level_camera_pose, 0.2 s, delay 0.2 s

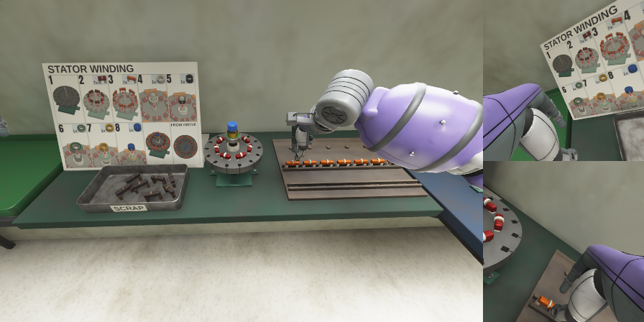R 153 321 405, 0 100 0, -3 0 100, 10, tips 15 29 124, 15 64 125, 6 44 74, -10 40 66. L -434 181 274, 0 100 0, 46 0 -89, 21, tips 15 -22 124, 15 -71 125, 6 -43 74, -10 -40 66. Base. Head -3 41. Camera 385, 0 66 75, 100 0 0
R538580351500600500497500600010t500500500i500500500m500500500r500500500 L391545318500600500546500411021t500500500i500500500m500500500r500500500 B500500500 E500500

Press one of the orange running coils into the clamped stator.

R537586352500600500496500600008t499502500i500498500m500500501 L391545318500600500546500411020m500500499
